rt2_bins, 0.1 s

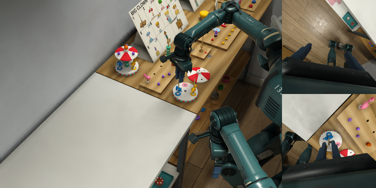R 431 -288 122, 0 0 -100, 52 -85 0, 17. L 340 240 242, 0 0 -100, 0 -100 0, 110. Base. Camera 541 959 1261, 4 -71 -71, -100 -5 -1

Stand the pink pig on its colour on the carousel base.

0 138 123 134 128 128 133 205 128 128 128 128 128 128 0 128 128 128
